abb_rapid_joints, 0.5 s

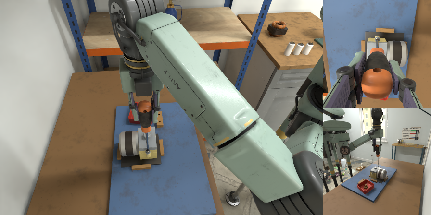R joints -38 113 64 92 64 113 32, 671 -102 251, 1 0 -100, 99 -10 1, 31. Torso joints 618. Camera 710 239 632, -16 -67 -73, -97 23 0
MoveAbsJ [-38.4,113.1,64.0,91.8,64.2,112.9,31.7], vmax, fine, tool0;
g_MoveTo 31.1;
Set_torso [617.7];

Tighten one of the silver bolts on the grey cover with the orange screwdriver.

MoveAbsJ [-39.1,112.5,63.5,93.0,64.1,113.1,99.7], vmax, fine, tool0;
g_MoveTo 20.0;
